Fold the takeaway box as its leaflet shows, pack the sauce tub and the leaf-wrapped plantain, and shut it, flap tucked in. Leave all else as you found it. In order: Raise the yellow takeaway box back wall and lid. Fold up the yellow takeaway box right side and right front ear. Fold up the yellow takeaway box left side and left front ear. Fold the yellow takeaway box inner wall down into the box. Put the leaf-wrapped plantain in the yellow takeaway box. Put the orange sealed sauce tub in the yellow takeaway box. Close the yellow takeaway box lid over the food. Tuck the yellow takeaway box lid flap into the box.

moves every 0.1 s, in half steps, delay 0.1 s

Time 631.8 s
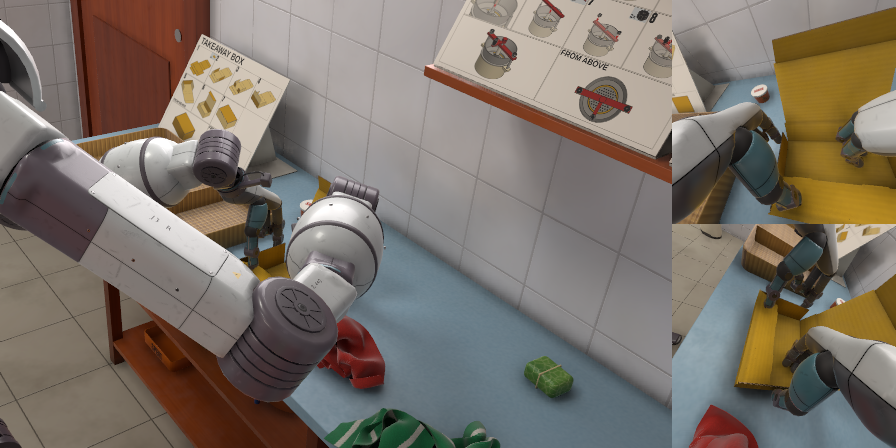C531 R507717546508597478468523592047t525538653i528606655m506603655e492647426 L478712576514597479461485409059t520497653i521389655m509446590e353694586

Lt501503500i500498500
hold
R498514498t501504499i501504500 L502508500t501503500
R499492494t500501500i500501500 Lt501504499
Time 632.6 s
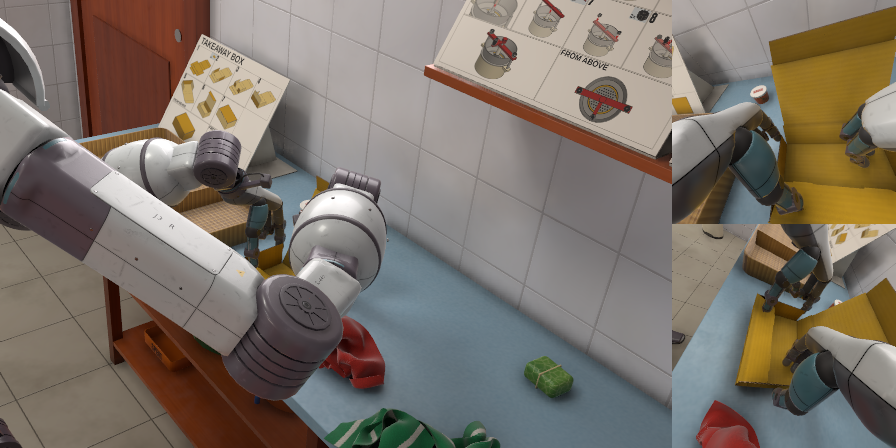C531 R507708545508597477470524592048t525538652i529608655m506604655e493643424 L479713576514597479460486409066t521502653i521384655m509446593e353694586

R484476501508530507500t497480501i501506500m500506500
R482494502510536506500t498482501i501504500m500503500 Lt501499501
R482496502511536506500t499488500i501500500m500500499 Lt500498501
R482496500511536504500t499494500i500498500m500498500
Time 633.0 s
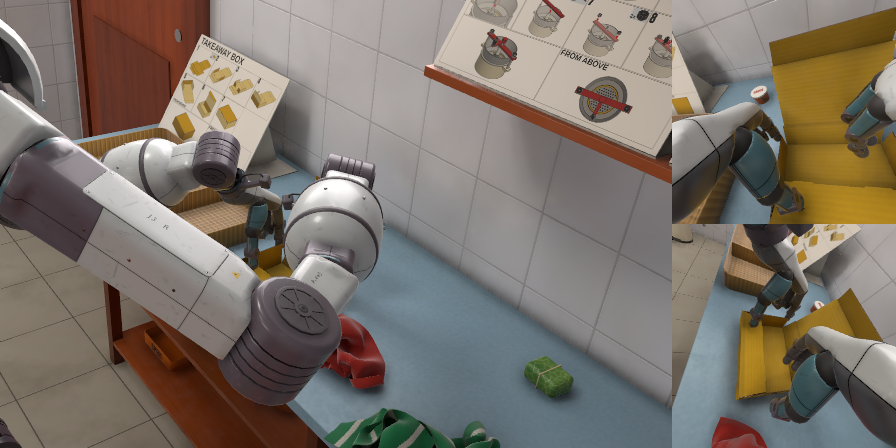C531 R504703545501598481490519598073t522518653i530613655m506609655e491643418 L478713576514597479460486409067t522502653i521384655m509446593e353694586

R481500498511536504500i500497500m500498500
R482498500511538504500i500497500m500497500e486502466 Lt500497500
R482500500511536504500i500497500m500497500
R481500498511536502500m500497500 Lt500497500
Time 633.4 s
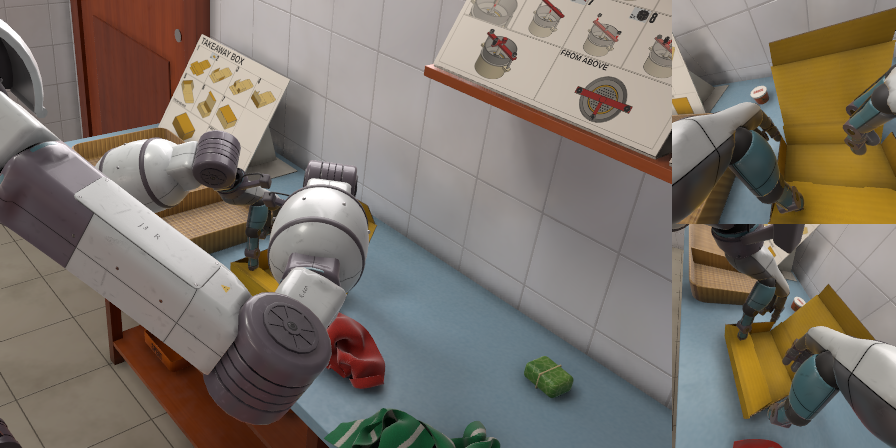C531 R500702545494599489512512599075t521514653i530611655m506607654e489644413 L478713576514597479460486409066t522501653i521384655m509446593e353694586

R481502496511536502500i500497500m500497500
R480502494511538502500i500497500m500497500
R482504492508538500500i500497500 Lt500497500
R482506492508536498500i500497500
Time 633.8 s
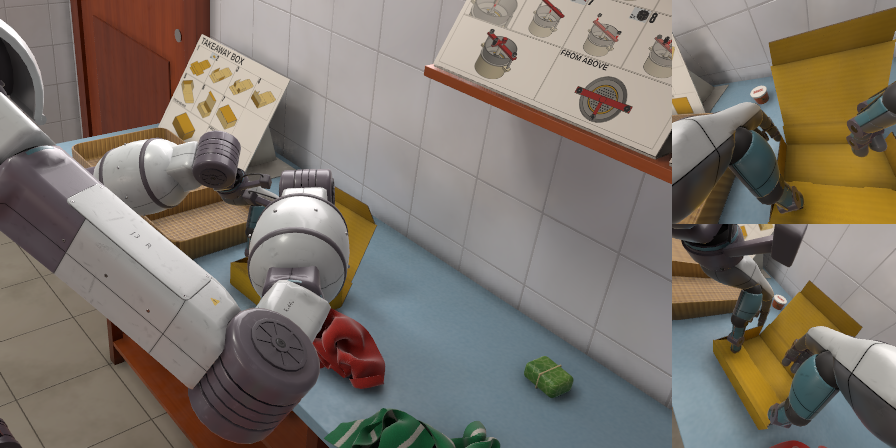C531 R496701545491600498537506593071t521514653i530607655m506603654e485645407 L478713576514597479460486409065t522500653i521384655m509446593e353694586

R482506494508534498500i500497500 Lt499498501
R485506495506528499500i500497500
R491504496504520499500
hold
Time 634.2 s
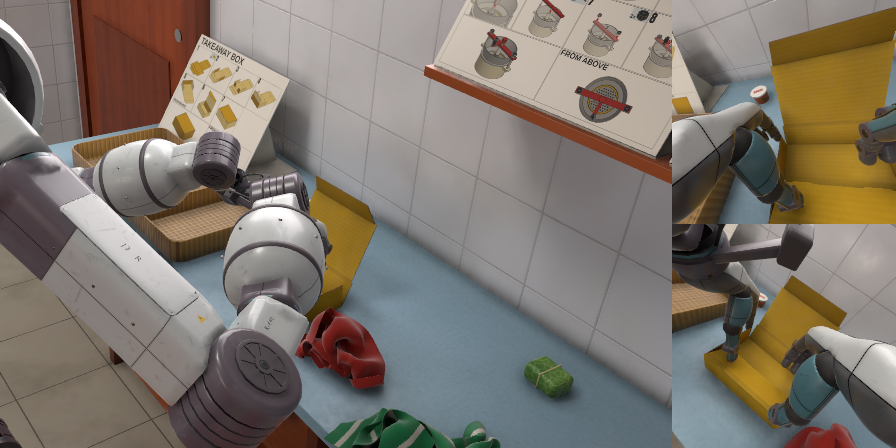C531 R493702544491599505558501582069t521514653i530604655m506602654e481650404 L478713576514597479461486409064t522499654i521384655m509446593e353694586

R498502500i500499500 Lt498499500
Lt498499499
hold
hold
